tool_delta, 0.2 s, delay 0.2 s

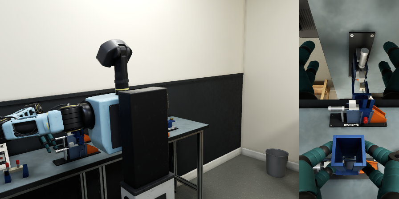R -448 384 1360, -46 67 58, 78 0 63, 33, tips 19 -25 131, 19 24 131, -19 24 130, -19 -25 131. L -574 448 1211, 20 97 16, -63 0 78, 105, tips 19 60 131, 19 -60 131, -19 -60 131, -19 60 131. Base. Camera 579, -1 17 99, 100 4 0

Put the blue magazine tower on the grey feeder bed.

R498501502501500500485t500524492i500462478m500462479r500538480 L500500500500500500499t500500500i500500500m500500500r500500500 B500500500
